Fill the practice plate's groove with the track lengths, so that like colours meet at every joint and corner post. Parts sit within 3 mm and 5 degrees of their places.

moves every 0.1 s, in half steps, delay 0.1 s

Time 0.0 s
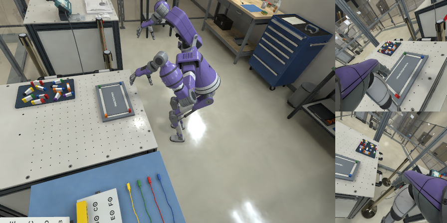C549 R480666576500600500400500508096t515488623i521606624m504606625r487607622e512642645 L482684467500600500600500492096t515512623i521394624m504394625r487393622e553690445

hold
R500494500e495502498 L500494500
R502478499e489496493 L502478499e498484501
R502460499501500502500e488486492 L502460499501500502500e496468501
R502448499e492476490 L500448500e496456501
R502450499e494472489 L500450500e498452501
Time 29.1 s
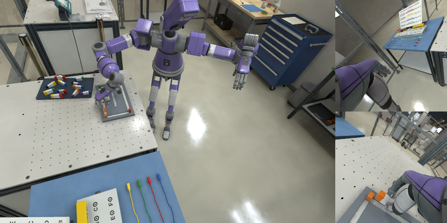C549 R422724449500600500407500464010t515533624i524559625m506559625r490541557e409672524 L617656454500600500518500598096t515512623i521394624m504394625r487393622e646660524

hold
hold
hold
R500498500
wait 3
R499504496502500499500
R496510495
R497520497
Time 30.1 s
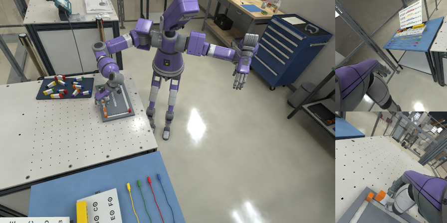C549 R422724449500600500407501463010t515533624i524559625m506559625r490541557e409672524 L617656454500600500518500598096t515512623i521394624m504394625r487393622e646660524

R499528498
R502530499
R502530499
R499524498
R500518496
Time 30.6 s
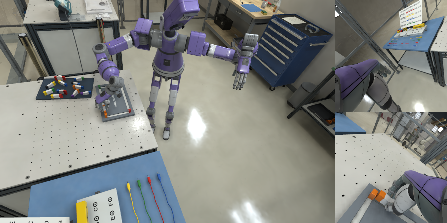C549 R422731448501600501407501463010t515533624i524559625m506559625r490541557e410674524 L617656454500600500518500598096t515512623i521394624m504394625r487393622e646660524

R501512497
R501508497
hold
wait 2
R502500499t500504499i499498500m500498500
Rt501500500i500499500m500499500
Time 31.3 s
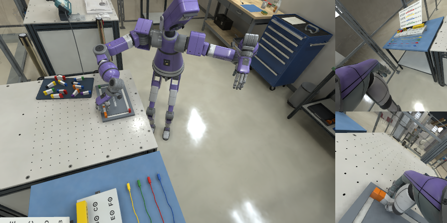C549 R422734448500600500407501463010t515533624i524559625m506559625r490541557e410676523 L617656454500600500518500598096t515512623i521394624m504394625r487393622e646660524

Rt500499500i500501500m500501500
R500500500t500498500i500502500m500502500
Rt500498500i500503500m500503500
Rt500497500i500503500m500503500
Rt500498500i500503500m500503500r500500502
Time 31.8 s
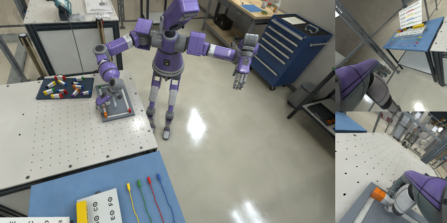C549 R422734447501600500407501463015t515531625i524561626m506561626r490541557e410676523 L617656454500600500518500598096t515512623i521394624m504394625r487393622e646660524

Rt500499500r500499505
Rr500499506
Rr500499505
Rr500500504
hold
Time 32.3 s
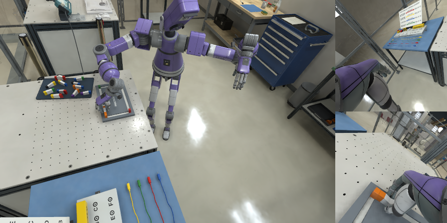C549 R422734448500600500407501463020t515529625i524564626m506564626r490540563e410676523 L617656454500600500518500598096t515512623i521394624m504394625r487393622e646660524

hold
R500482500t500497500i500504500m500504500
R498460501500502500500
R488440509499506498500
R472434521499514498500
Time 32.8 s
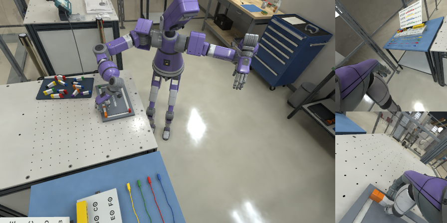C549 R422730448501600500407501464025t514527625i524567626m506567626r490540566e410674523 L617656454500600500518500598096t515512623i521394624m504394625r487393622e646660524

R442448544495528498500
R415466564493544498500
R398486580491552499500
R394496581489554500500
R394500581490554502500
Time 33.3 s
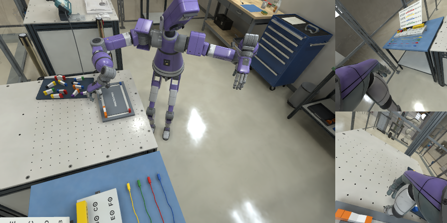C549 R406719460501600495400501492027t514526625i524568626m506568626r490540566e403669535 L617656454500600500518500598096t515512623i521394624m504394625r487393622e646660524

R394500581490554502500
R398500580491552504500
R394500581491554504500
R396500580491554505500
R398500580491554505500
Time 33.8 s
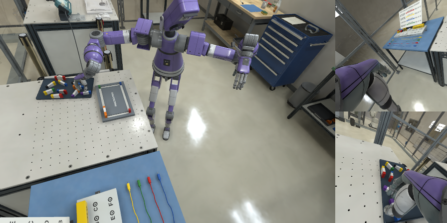C549 R378719480495599486408501539027t514526625i524568626m506568626r490540566e398666552 L617656454500600500518500598096t515512623i521394624m504394625r487393622e646660524

R396500580492554507500
R397502578494552507500
R397500578495554508500
R399500577495554508500
R399500577495552510500
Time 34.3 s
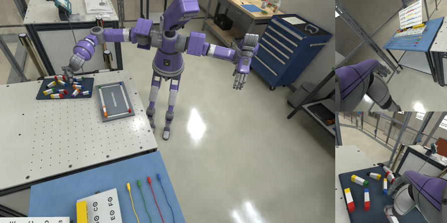C549 R351719501482597484437501577027t514526625i524568626m506568626r490540566e398664560 L617656454500600500518500598096t515512623i521394624m504394625r487393622e646660524

R400502574495552510500
R407510570498550511500e507508461
R420518558497542510500
R439524542499530509500
R464528524500518506500
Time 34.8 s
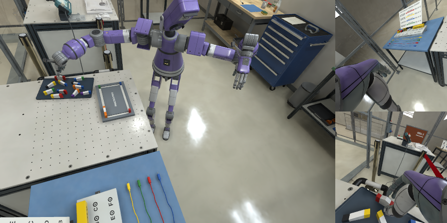C549 R326720520469595492476501597027t514526625i524568626m506568626r490540566e399666552 L617655454500600500518500598096t515512623i521394624m504394625r487393622e646660524

R483518511501508504500
hold
hold
hold
R504510499
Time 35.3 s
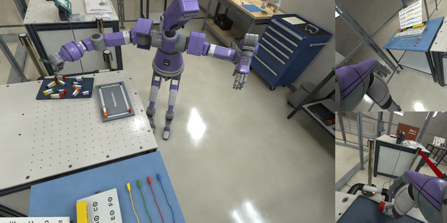C549 R321724523466594494484500599027t514526625i524568626m506568626r490540566e400668546 L617656454500600500518500598096t515512623i521394624m504394625r487393622e646660524

R506520500500502500500
R504528500
R502534499
R500538500
R500538500t501504500i500496500m500496500
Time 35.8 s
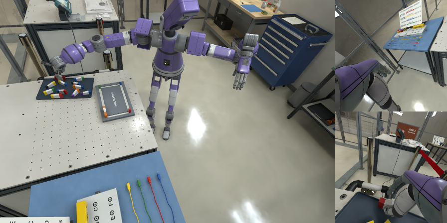C549 R321730523466594495485500599027t514526625i524568626m506568626r490540566e401671545 L617656454500600500518500598096t515512623i521394624m504394625r487393622e646660524

R500528500t501507499i500496499m500496499
R502520499t500503500
R500508500i500499500
Rt500499500
hold
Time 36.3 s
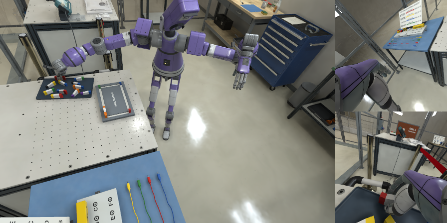C549 R321736523466594495485500599019t515530625i524564625m506564625r490540566e402674542 L617656454500600500518500598096t515512623i521394624m504394625r487393622e646660524

Rt500503500i500497500m500498500
Rt500505500i500494500m500495500
Ri500494500
Rt500505500i500494500m500495500
Rt500502499i500498499m500500499
Rt501507498i499497499m500498499r500500499
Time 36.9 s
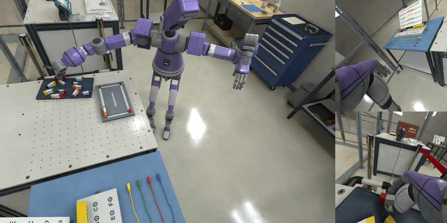C549 R321736523466594495485500599012t515533625i524559626m506560626r490540566e402674542 L617656454500600500518500598096t515512623i521394624m504394625r487393622e646660524

Rt501508497i499497498r500500497
Rt501508498i499496499m500496499
Rr500500497
Rr500500497
hold
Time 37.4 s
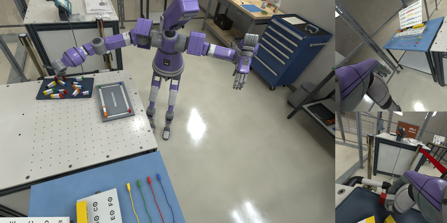C549 R321736523466594495485500599010t515534624i524559626m507560625r490541563e402674542 L617656454500600500518500598096t515512623i521394624m504394625r487393622e646660524

R500498500r500500497
R500482500
R500460500
R502436499500498500500r500501498
R509426496500496500500
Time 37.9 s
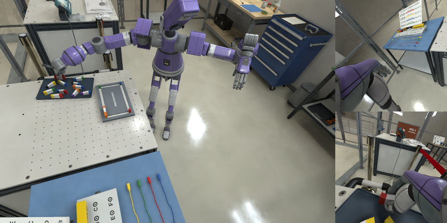C549 R321732523466594495485500599010t515534624i524559626m507560625r490541559e401672544 L617656454500600500518500598096t515512623i521394624m504394625r487393622e646660524

R533438485500488500500
R558460473500478500500
R578474468500472500500
R596484459500464500500
R614494450499458498500
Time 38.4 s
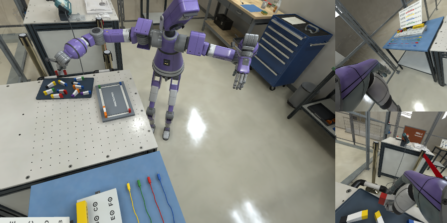C549 R332718519467594490472500596010t515534624i524559626m507560625r490542557e398664559 L617656454500600500518500598096t515512623i521394624m504394625r487393622e646660524

R623500447501454497500
R621502447501456497500
R622502445501454497500
R621502446499454498500
R622502445499454498500
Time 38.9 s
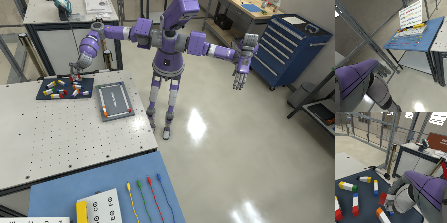C549 R362717505472594479438499578010t515534624i524559626m507560625r490542557e398660568 L617656454500600500518500598096t515512623i521394624m504394625r487393622e646660524

R622502445501454497500
R620502444501454497500
R620502444501454497500
R621502446499454498500e502516450
R622502445499454498500
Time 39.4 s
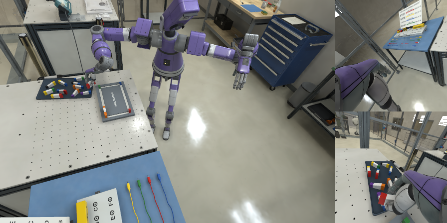C549 R394717491484594470411499547010t515534624i524559626m507560625r490542557e398664562 L617656454500600500518500598096t515512623i521394624m504394625r487393622e646660524

R618500444499456498500
R622502443501454497500
R622500443500454500500
R621500446500454500500
R619500446500456500500e529522418
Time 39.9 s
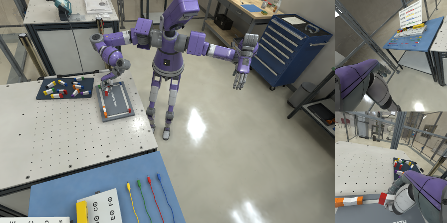C549 R426718476497594466400500507010t515534624i524559626m507560625r490542557e401670544 L617656454500600500518500598096t515512623i521394624m504394625r487393622e646660524

R618502444499456498500e536504414
R609510448499458498500e534490421
R592518456499464498500e533488434
R564524471500476500500
R539524483500484500500
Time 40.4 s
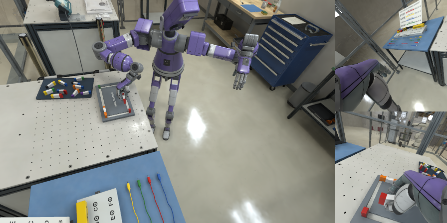C549 R455720463510594468404500471010t515534624i524559626m507560625r490542557e409672523 L617656454500600500518500598096t515512623i521394624m504394625r487393622e646660524

R519518493
hold
R500502500499500498500
hold
hold
